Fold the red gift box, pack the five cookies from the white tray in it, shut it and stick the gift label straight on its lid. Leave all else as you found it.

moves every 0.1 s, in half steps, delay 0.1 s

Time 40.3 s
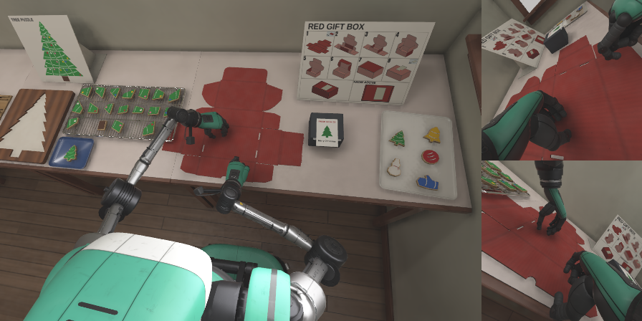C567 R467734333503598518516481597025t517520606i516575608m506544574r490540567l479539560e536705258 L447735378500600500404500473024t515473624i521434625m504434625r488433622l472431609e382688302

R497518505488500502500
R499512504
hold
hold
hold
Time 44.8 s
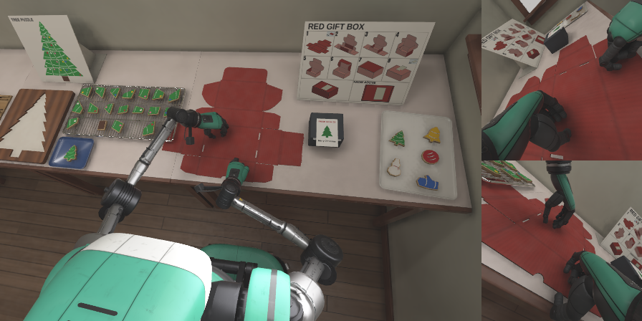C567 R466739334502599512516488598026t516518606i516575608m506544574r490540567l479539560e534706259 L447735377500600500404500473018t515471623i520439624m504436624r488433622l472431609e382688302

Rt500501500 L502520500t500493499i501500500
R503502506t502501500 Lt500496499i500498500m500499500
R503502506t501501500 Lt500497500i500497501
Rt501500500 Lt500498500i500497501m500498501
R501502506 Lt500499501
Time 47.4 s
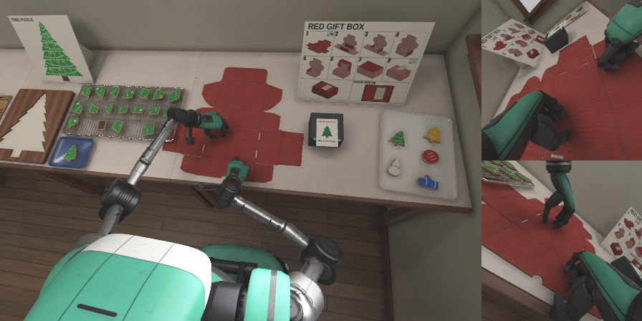C567 R467739335502599512516488598025t517519606i516575608m506544574r490540567l479539560e534706259 L447735377500600500404500473021t515472624i521436625m504434625r488433622l472431609e382688302

R501494506t500502499
R501492506 Lt500497500i500500501
R501490506t501502499 Lt500495499i500501500m500501500
R501488508
R499488508 Lt500496500
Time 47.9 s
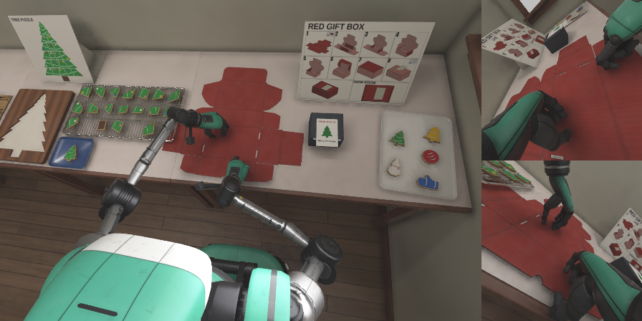C567 R467737335502599513516487598024t517520606i516575608m506544574r490540567l479539560e534706260 L447735377500600501404500473021t515472624i521436625m504435625r488433622l472431609e382688302

R499490506 Lt500497500
R501492504t499499500 Lt500498500i500499500m500499500
R501492506 Lt500499500
R501492508
R502492510
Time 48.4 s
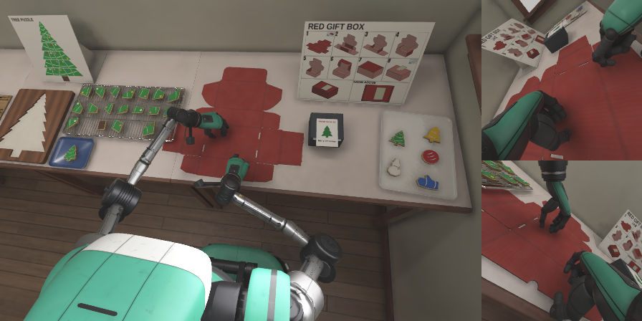C567 R467734336502599512516487598025t517520606i516575608m506544574r490540567l479539560e534705261 L447735377500600500404500473021t515471624i521436625m504435625r488433622l472431609e382688302

R502492510
R501492508 Lt500497500i500500501
R501492508
R502492510
R502494510 Lt500497500i500499500
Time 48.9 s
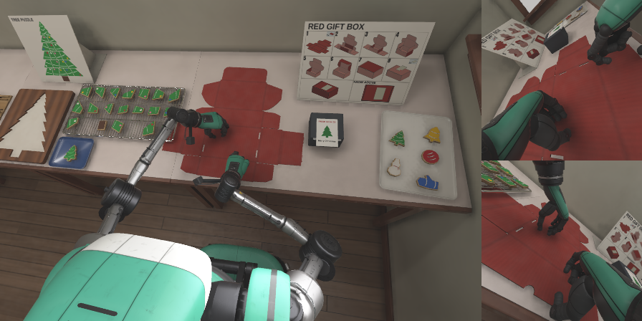C567 R467732338502599512516487598025t517520606i516575608m506544574r490540567l479539560e533705262 L447735377500600500404500473021t515472624i521437625m504434625r488433622l472431609e382688302

R502496510 Lt500498500
hold
Lt500499500i500499500
hold
Li500498500
Rt500499501i500501500 Lt500500501
R500494502t499497501i499503500 L500512498
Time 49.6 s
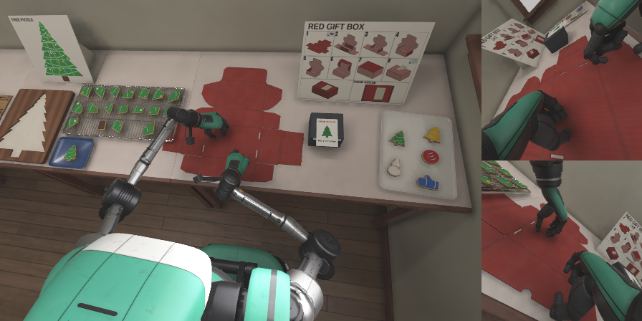C567 R467731339502599512516487598025t517519606i516575608m506544574r490540567l479539560e533704263 L447735377500600500404500473021t515471624i521435625m504434625r488433622l472431609e382688302

R500482502 L500496500
R503476506498500498500i500502500 L498478500500496500500t500502500m500499500
R505478507496500499500t500499500 L498460500502492500500
R514482512496500501500 L494460501502484500500
R526484520496502501500 L487474506502476502500
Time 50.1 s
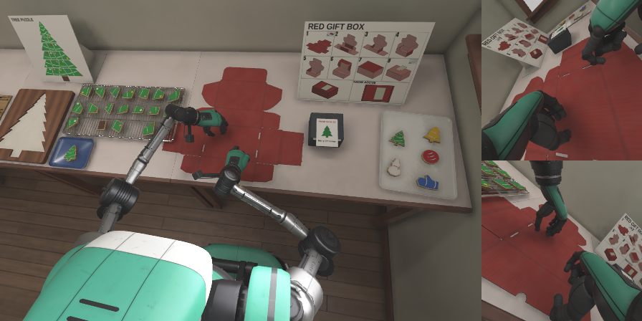C567 R469726341502599510516490598029t516517607i516578608m506544574r490540567l479539560e533703265 L447728378499600501406500467024t515473624i521434625m504433625r488433622l472431609e379687302

R537488528494500501500 L476486512502470502500
R543490535494500501500 L469490518504468501500
R550492542494500501500 L463492521505468503500
R555494547494500501500 L457490524505468503500
R559498549494500501500 L455492524504468501500
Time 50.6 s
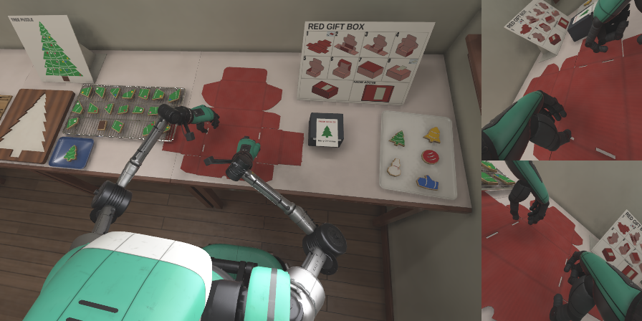C567 R481723350501600505516495599029t516516607i516578608m506544574r490540567l479539560e537699267 L438725383497600504419499442024t515473624i521434625m504433625r488433622l472431609e373688300

R559498547494500501500 L455496522502468502500
R554498543494500501500 L457500522503468504500
R552498544496500501500e512478512 L459500519503470504500
R550502540496500501500 L460502517503470506500
R547502536496500501500 L464504516501468506500
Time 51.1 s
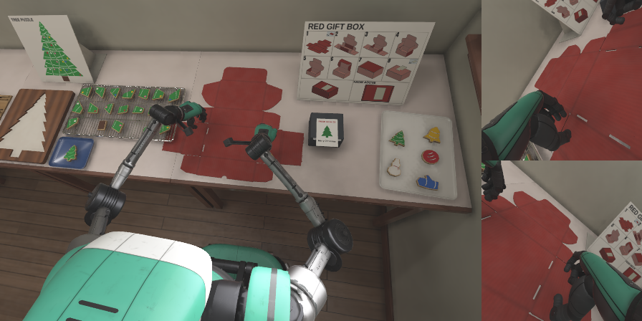C567 R495723362500600499516501599029t516516607i516578608m506544574r490540567l479539560e539694270 L426725388493600505439499421024t515473624i521434625m504433625r488433622l472431609e368688298

R547502535496502501500 L466506516499468506500
R547502536496502501500 L466506516497470509500
R543506539496500501500 L466508516497470509500
R541508539496500501500 L466512516497468507500
R541510538 L466514514497468507500
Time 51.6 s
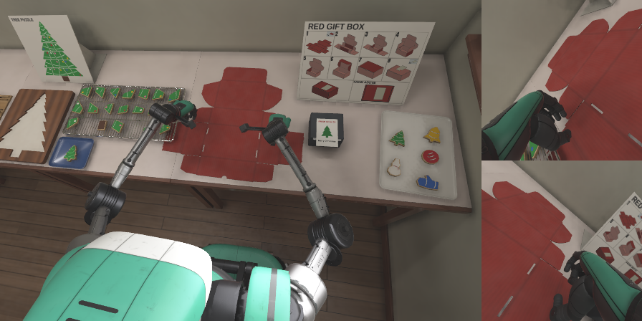C567 R507725372499600494516506598029t516516607i516578608m506544574r490540567l479539560e539690274 L417727393486599499465495407024t515473624i521434625m504433625r488433622l472431609e370687299

R543512535498500500500 L466514514499470508500
R536512530496500501500 L471512511499474506500
R526508522 L479510508499482504500
R514504512 L489504504501490504500
L494502501500496502500
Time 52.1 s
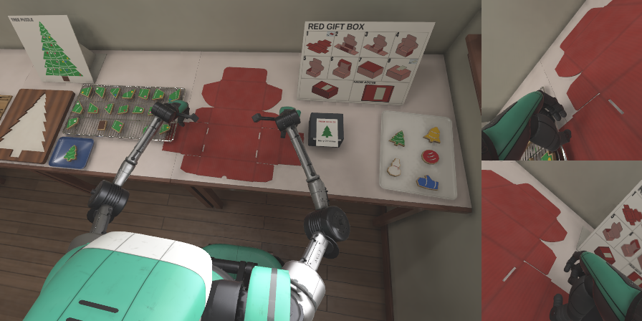C567 R515727379499600492516508598029t516516607i516578608m506544574r490540567l479539560e536688277 L410730395482598495485492401024t515473624i521434625m504433625r488433622l472431609e372687300

hold
hold
hold
Lt500501500i500497501m500501500
Lt500510502i499487503m500510494r500505497l501502500
Lt500524502i497473502m501521475r501521482l504515494
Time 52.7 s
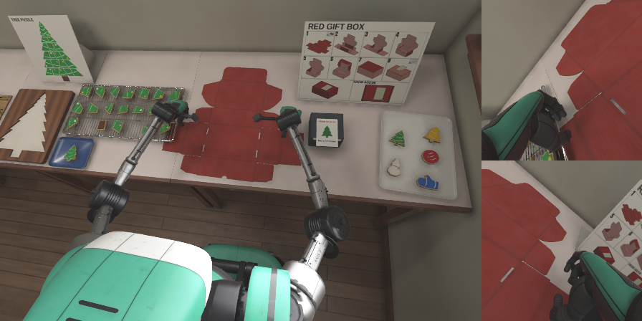C567 R515727379499600492517508598029t516516607i516578608m506544574r490540567l479539560e537688277 L410730395482598495485492401027t514476625i521429626m504436624r488435621l472431609e372687300

Lt500533499i495467498m502521460r502526464l506526479
Lt501529497i496475496m502511461r503518452l506526461
Lm501501477r501505466l502514460
Lm500500490r500499483
L500498500m500500496l500499490
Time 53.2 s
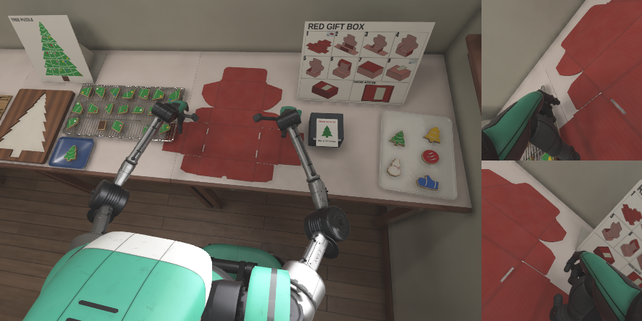C567 R515727379499600492517508598029t516516607i516578608m506544574r490540567l479539560e537688277 L410730395482598495485492401070t515511623i516395624m506456577r490460570l479462566e372687300

Lr500500498l500499497
Lt499491501i499504501l501500498
R500502500 L500502500t499485501i499509501r500500499
R500506498 L502506500t500485499i500511501
R500510498 L502508498t500487493i500513496
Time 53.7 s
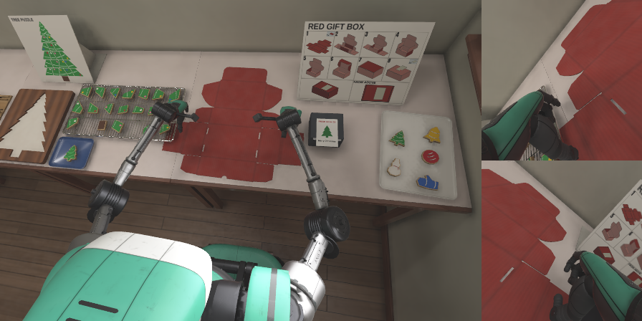C567 R515728378499600492517508598029t516516607i516578608m506544574r490540567l479539560e536688277 L410731395482598495485492401053t515498624i515404625m506456574r490460566l479461560e372687300

R502514498 L500510498t501487484i500512490
R502516498 L500510500t501490485i501513483
R500518498 L500512500t500496491i501507488
R500518498 L502512500t500498496i501503492
R500516498 L502510500t500497499i500502500
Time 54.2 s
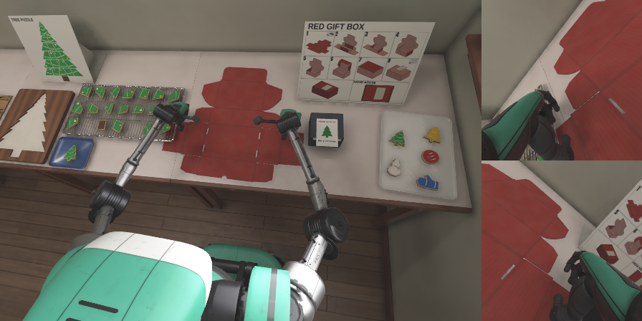C567 R515732378499600492516508598029t516516607i516578608m506544574r490540567l479539560e536689276 L410734395482598495485492401031t516485608i516421609m506456574r490460566l479461560e373688300

R500516498 L502510500t500499499i500500499
R498516498 L502510500i500501500
R498512498 L500508500i500500499
R500506500 L500504500
R500502500 L500502500
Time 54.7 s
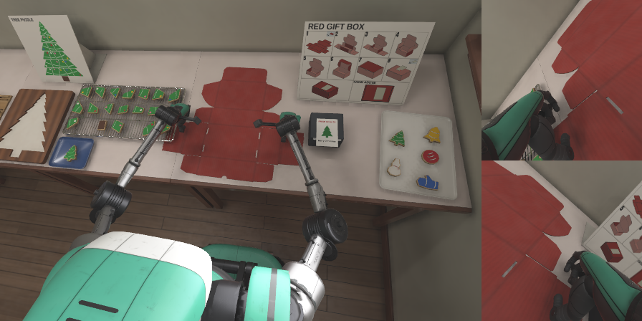C567 R515736378499600492517508598029t516516607i516578608m506544574r490540567l479539560e536690276 L411736395482598495485492401029t516484607i516422608m506456574r490460566l479461560e373688300

hold
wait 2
R498502500 L502502498
R496508501 L502508498
R496510499 L502512500
R498510498 L502510500
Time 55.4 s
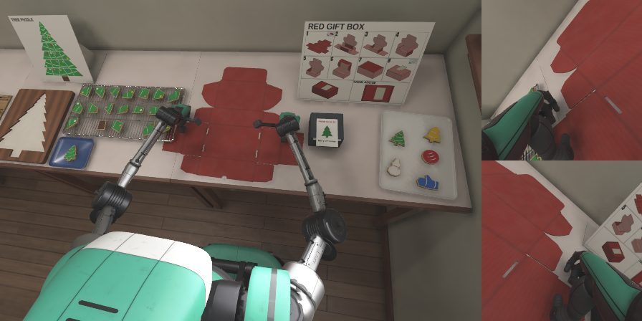C567 R515737378499600492517508598029t516516607i516578608m506544574r490540567l479539560e535691276 L411737395482598495485492401029t516484607i516422608m506456574r490460566l479461560e374689300

R500508500 L502506500
R500506500 L500506500
R500504500
R500504498 L498504498
R501502496 L499502496
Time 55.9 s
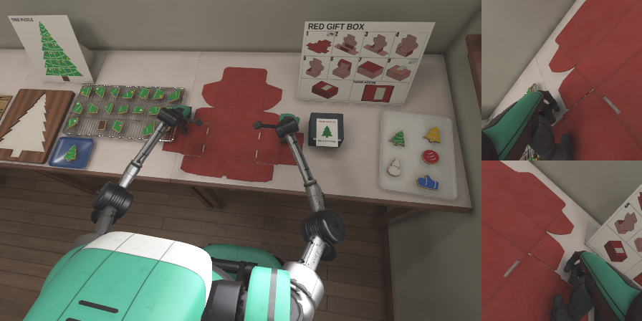C567 R514739378499600492516508598029t516516607i516578608m506544574r490540567l479539560e535691276 L411739395482598495485492401029t516484607i516422607m506456574r490460566l479461560e374689300

R501502494 L499504492
R499502492 L498502490
R498502488 L498502488
R498502488 L498502488i500501500
R500502488 L498502486
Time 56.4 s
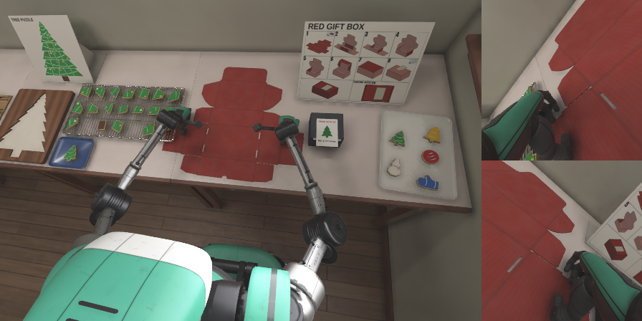C567 R514739376499600493517507598029t516516607i516578607m506544574r490540567l479539560e536692274 L411739393482598495485493401029t516484607i516422607m506456574r490460566l479461560e372691298

R500502486 L498502486
R499502484 L497502484
R497502482 L499502482i500500501
R497502480 L499502482
R499502480i499499501 L497502480
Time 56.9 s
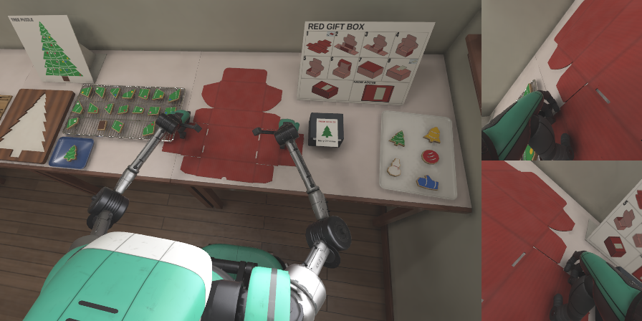C567 R514739372499600493517507598029t516516607i516578607m506544574r490540567l479539560e538694271 L411739389482598495485493401029t516484607i516423607m506456574r490460566l479461560e369692296

R499502480 L497502480
R497504480 L497504480
R497504480 L497504480
R498504486 L498504486
hold
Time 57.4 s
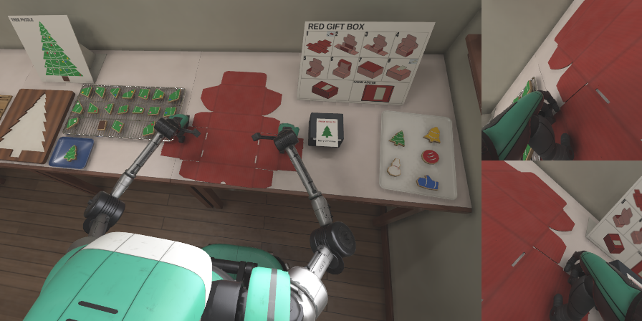C567 R513739367499600493517507598029t516516607i516577608m506544574r490540567l479539560e541695267 L410739384482598496485493401029t516484607i516422607m506456574r490460566l479461560e365694293

L500502498
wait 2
R499502496 L499504496
R499502492 L499504492
R500504486 L497502484
R499504480 L496502478
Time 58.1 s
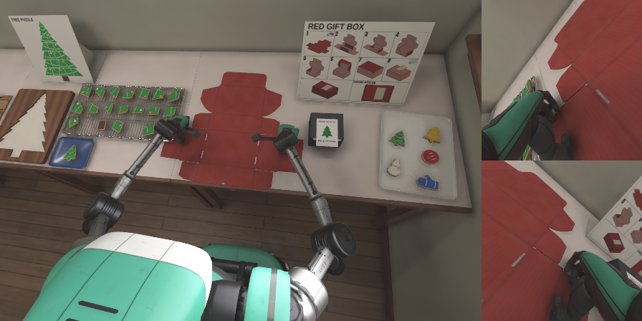C567 R513739366499600493517507598029t516516607i516577608m506544574r490540567l479539560e542695266 L410739383482598495485493401029t516484607i516422607m506456574r490460566l479461560e364694292

R498502476 L496502474
R496502476 L496502474i500501501
R498502476 L496502474
R498502476 L498502474
R496502476 L498504474
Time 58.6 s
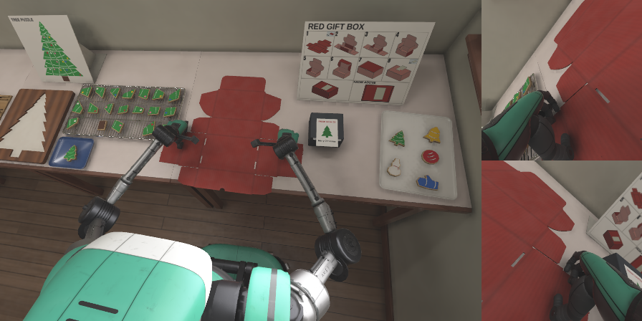C567 R512739360499600493517507598029t516516607i516577608m506544574r490540567l479539560e545696261 L409739377482598496485493401029t516484607i516423608m506456574r490460566l479461560e360696288

R496504476 L496504474
R498502476 L495502472
R498502476 L495502472
R498502476 L498504474
R496504476 L498504474
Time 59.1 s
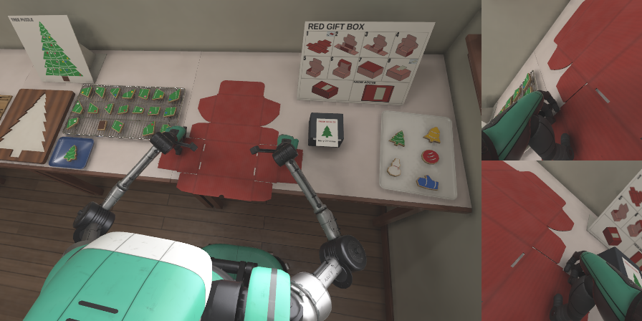C567 R512739354499600493517507598029t516516607i516577608m506544574r490540567l479539560e547697257 L408739370482598496485493401029t516484607i516423608m506456574r490460566l479461560e355697284

R496504478 L497502472i500501500
R498502476 L495502472
R498502476 L496504474
R496502476 L496502474
R496502476 L498502474
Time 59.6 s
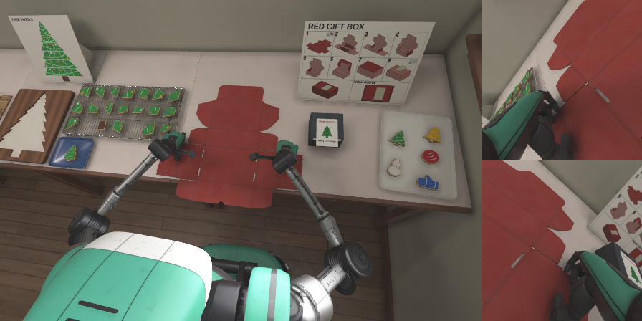C567 R511739348499600493517507598029t516516607i516577608m506544574r490540567l479539560e550697253 L407739363482598496485493401028t516484607i516423608m506456574r490460566l479461560e351697280

R498502476 L498502474i500499500
R498502476i500500499 L498502474
R498502476 L498502474
R496502478 L496502474i500501500
R496502478 L496502474
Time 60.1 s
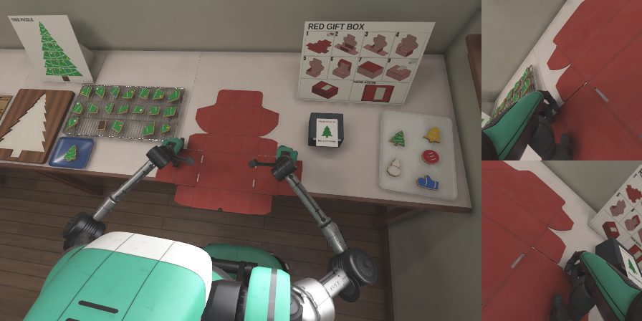C567 R510740342499600493517507598029t516516607i516578607m506544574r490540567l479539560e552697248 L406739356482598495485493401029t516484607i516422607m506456574r490460566l479461560e348697277

R497502480i500500501 L496502478
R500502486 L497502484
Ri500499501 L498502490
R500502498
Li500501501
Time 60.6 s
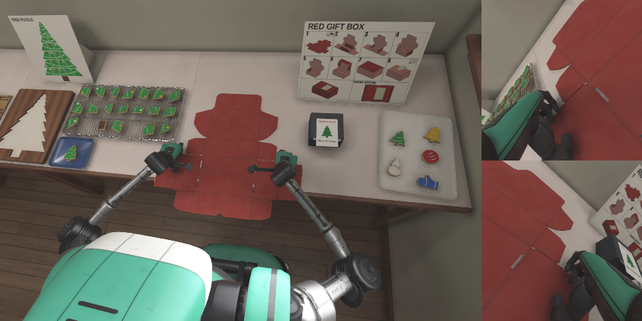C567 R510740339499600493517507598029t516516607i516578607m506544574r490540567l479539560e553696246 L406739352482598495485493401029t516484607i516423607m506456574r490460566l479461560e346697275

hold
hold
R500492500i500500501 L500494502
R500480502 L501482504i500500501
R501464506500496500500 L503466504
R501456508502492500500 L504456501i500499500
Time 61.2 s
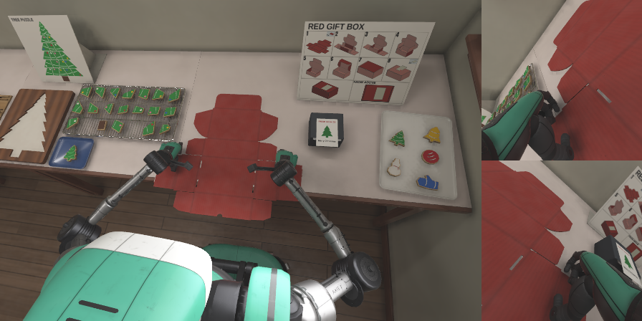C567 R510737339499600492516508598029t516516607i516577608m506544574r490540567l479539560e553696247 L406737353482598495485492401028t516484607i516423608m506456574r490460566l479461560e346697275

R502456512509486503500 L510458496502502498500
R500464514513478504500 L520464488503504493500
R503470516515474504500 L533472478503506491500
R503474520515472504500 L544478470503506491500
R504476524515472504500 L551482465505506491500
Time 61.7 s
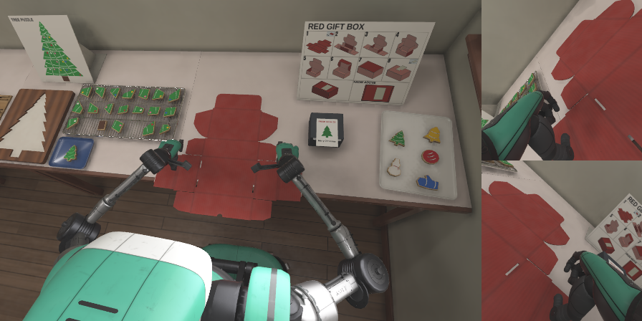C567 R510726343497600502496497600029t516516607i516577608m506544574r490540567l479539560e557691246 L413727349487599498481495402029t516484607i516422608m506456574r490460566l479461560e346696276

R505476528515472505500 L554486460505504493500
R505480530513472506500 L552490460503504493500
R506480533515472504500 L553496464501506492500
R507482537515472504500 L549500469501508494500
R507484539515472505500 L547502469499508494500
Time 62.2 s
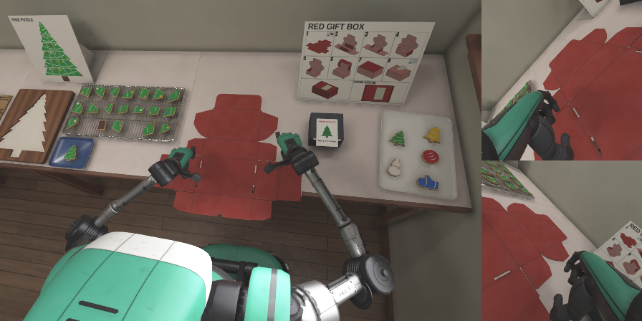C567 R511721351493599513473485595029t516516607i516577608m506544574r490540567l479539560e559689246 L425725340493600501476499403029t516484607i516422608m506456574r490460566l479461560e350700276

R509488541515472505500 L546502472499508494500
R510490545515472504500 L548500473499508494500e522510508
R508494547515472504500 L550502473497508496500
R507496550515472504500 L550506473497508496500
R506498544513476504500 L541510477499506496500
